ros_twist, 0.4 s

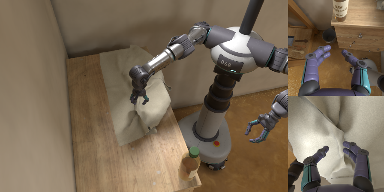R 456 -269 929, 0 -1 -100, 33 -95 1, 26, tips 0 -19 96, 8 18 96, -8 18 97. L 453 182 1038, 56 -33 -76, -65 -74 -15, 21, tips 0 16 96, 8 -15 97, -8 -16 97. Camera 1003 78 1790, -54 -32 -78, -51 86 0

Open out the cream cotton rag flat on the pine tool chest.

right_twist: {linear: {x: -0.012, y: 0.018, z: -0.010}, angular: {x: 0.00, y: 0.00, z: -0.70}}
right_gripper: {position: 0.027}
right_thumb: {thumb_x: 0.000, thumb_y: 0.000, thumb_z: 0.000}
right_index: {index_x: 0.000, index_y: 0.001, index_z: 0.003}
right_middle: {middle_x: 0.000, middle_y: 0.004, middle_z: 0.000}
left_twist: {linear: {x: 0.000, y: 0.000, z: 0.000}, angular: {x: 0.00, y: 0.00, z: 0.00}}
left_gripper: {position: 0.021}
left_thumb: {thumb_x: 0.000, thumb_y: 0.000, thumb_z: 0.000}
left_index: {index_x: 0.000, index_y: 0.000, index_z: 0.000}
left_middle: {middle_x: 0.000, middle_y: 0.000, middle_z: 0.000}
